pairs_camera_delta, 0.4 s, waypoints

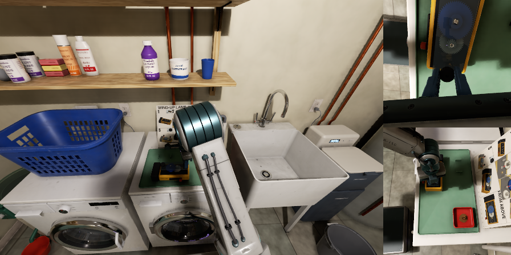R -33 203 800, 0 82 57, -26 -55 79, 24. Base. Camera 715, 0 -82 -57

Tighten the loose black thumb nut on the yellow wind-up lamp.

position x=-1 y=+1 z=+1 rotation rx=+0.0 ry=+5.8 rz=+4.0 grip=-10 | base forward=+0 left=+0 turn_left=+0.0
